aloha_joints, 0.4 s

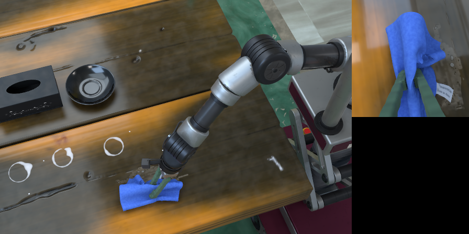R joints -88 66 14 72 -33 26 29, -26 722 783, -1 34 -94, 100 0 -1, 6. Torso joints 200. Camera -688 908 2354, 49 -19 -85, -32 -95 2
[-1.533, 1.153, 0.246, 1.261, -0.578, 0.454, 0.511, 0.06, 0.200]

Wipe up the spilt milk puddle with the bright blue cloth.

[-1.534, 1.190, 0.254, 1.187, -0.577, 0.478, 0.491, 0.07, 0.199]
